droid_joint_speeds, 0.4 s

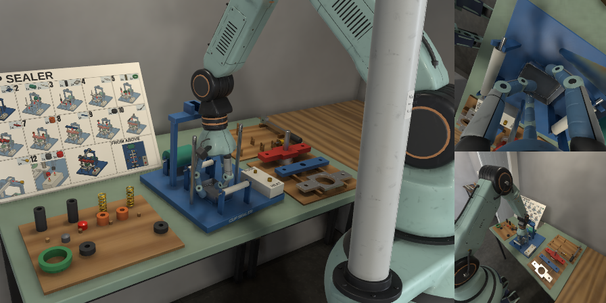R joints -13 36 111 0 36 9, 384 100 50, -19 -2 -98, 98 7 -19, 39, tips 0 4 137, 34 19 153, -35 19 153. Torso joints 280. Base. Camera -325 650 571, 71 -57 -43, -60 -80 7

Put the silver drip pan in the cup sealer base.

[0.00, 0.00, 0.00, 0.00, 0.00, 0.00, 0.65, 0.000, 0.003, -0.006, 0.035, 0.013, -0.002, -0.035, 0.012, -0.003, 0.000, 0.000, 0.000, 0.000]
